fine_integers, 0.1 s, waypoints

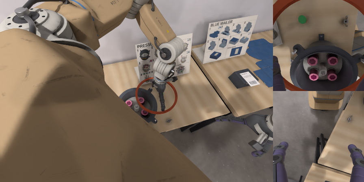R 398 -93 318, 0 0 -100, 0 100 0, 126, tips 0 -74 146, 0 74 147. L 324 252 193, 2 1 -100, -34 -94 -2, 126, tips 0 99 127, 0 -94 137. Base. Head 55 60. Camera 55 56 777, 28 41 -87, 82 -57 0
39818,-9318,31781,2,-31395,21,12610,0,-7439,14612,0,7364,14674,32399,25202,19350,-30802,5419,-202,12610,0,9949,12743,0,-9356,13682,0,0,0,9592,10457

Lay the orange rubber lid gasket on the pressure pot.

39818,-9363,31792,0,-31408,14,12610,0,-7436,14613,0,7360,14675,28497,26288,19308,-30929,5460,-61,12610,0,11734,10935,0,-11277,11261,39,-15,0,9540,10460
